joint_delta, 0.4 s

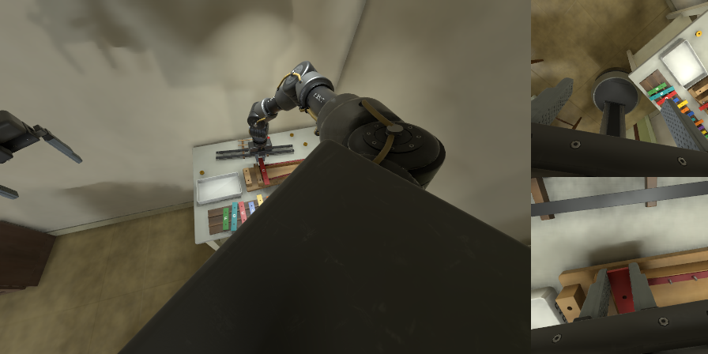R joints 74 44 -125 66 -42 6 -26, 508 -481 70, 0 0 -100, -58 -82 -1, 24. L joints 117 6 -109 71 -84 31 152, 590 102 503, 0 0 -100, 0 -100 0, 110. Torso joints 916. Base. Head -49 57. Camera 97 -53 818, 36 -41 -84, -75 -66 0

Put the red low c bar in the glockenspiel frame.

R497498501497500502500476 L500500500500500500500500 B500500500 E501500
